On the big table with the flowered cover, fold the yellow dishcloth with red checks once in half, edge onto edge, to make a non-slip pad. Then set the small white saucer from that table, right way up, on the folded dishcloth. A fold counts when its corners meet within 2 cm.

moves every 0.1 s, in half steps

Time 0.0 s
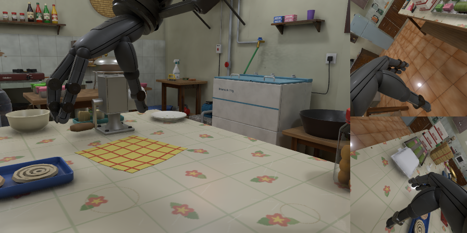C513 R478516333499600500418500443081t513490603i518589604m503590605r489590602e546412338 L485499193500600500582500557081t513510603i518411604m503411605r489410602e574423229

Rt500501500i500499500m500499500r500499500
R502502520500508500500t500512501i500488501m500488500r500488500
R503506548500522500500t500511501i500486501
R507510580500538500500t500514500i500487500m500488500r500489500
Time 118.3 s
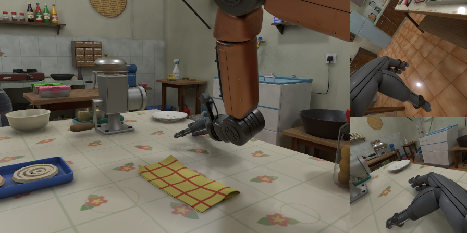C513 R506550440416537538541499591081t513489603i518589604m503589606r489590602e526471361 L485521193501600500582500557081t513510603i518411604m503411605r489410602e574445229

hold
hold
hold
Rr500499500
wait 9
Rr500501500
hold
hold
hold
hold
hold
Rr500499499
hold
hold
Rr500500501
hold
hold
hold
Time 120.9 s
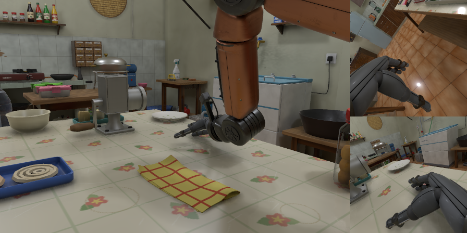C513 R506550440415537538541500591081t513489603i518589604m503589606r490590602e526471361 L485521193501600500582500557081t513510603i518411604m503411605r489410602e574445229

hold
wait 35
R496484514502498496500
R490468531502496490500
R483462550504496486500
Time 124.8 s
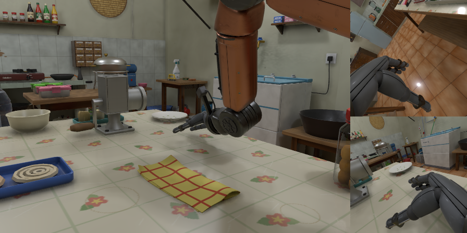C513 R504546444417541537539497592081t513489603i518589604m503589606r490590603e527469361 L485521193501600500582500557081t513510603i518411604m503411605r489410602e574445229

R478462568505494485500
R475478586505494485500
R473492599505496488500
R470500602505496488500
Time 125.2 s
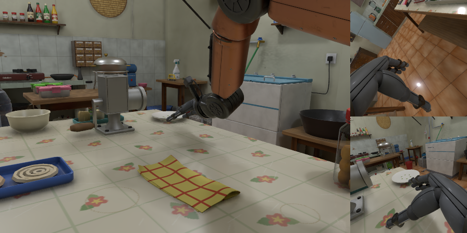C513 R499543463420548536535489593081t513489603i518589604m503589606r490590603e530473366 L485521193501600500582500557081t513510603i518411604m503411605r489410602e574445229

R472500600505496488500
R473504596506496489500e520578544
R474510591505496490500e530588546
R479518572503498495500
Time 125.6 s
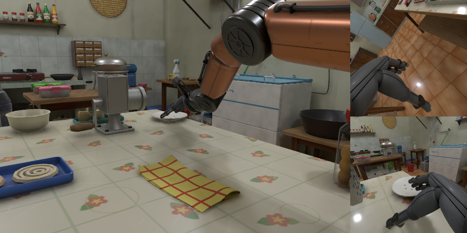C513 R493544481423553535531483594081t513489603i518589604m503589606r490590603e535489375 L485521193500600500582500557081t513510603i518411604m503411605r489410602e574445229

R486522553
R488526538500500500500
R490526531
R496522520
